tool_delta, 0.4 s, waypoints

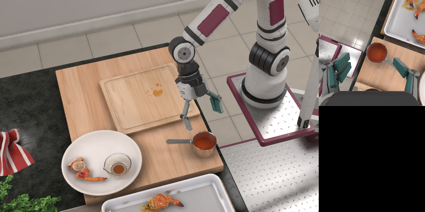R 108 1288 1106, 28 89 -35, -80 2 -60, 108. Camera 1445, -2 74 67, 100 3 0

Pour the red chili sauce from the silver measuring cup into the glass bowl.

R501522530514508470499
